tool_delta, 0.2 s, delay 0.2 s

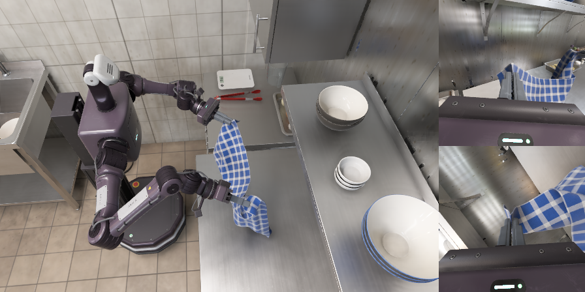R 76 958 452, 90 38 -20, -24 84 49, 2. L 25 942 808, 88 11 -47, -47 4 -88, 2. Camera 2172, -1 81 59, 100 2 0

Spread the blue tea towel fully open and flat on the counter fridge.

R520436482526491542498 L548489488506510499498
